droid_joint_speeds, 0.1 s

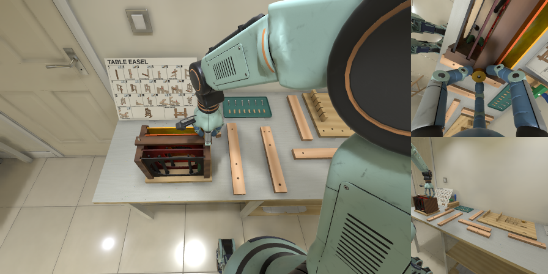R joints -30 16 111 -3 48 29, 377 222 229, -1 1 -100, 100 5 -1, 30, tips 0 -23 147, 20 12 147, -20 12 147. Torso joints 302. Base. Camera 40 213 742, 54 3 -84, 5 -100 0

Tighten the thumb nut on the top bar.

[-0.02, 0.01, 0.00, -0.03, 0.02, -1.00, 0.78, 0.000, 0.000, 0.000, 0.000, 0.000, 0.000, 0.000, 0.000, 0.000, 0.000, 0.000, 0.000, 0.00]
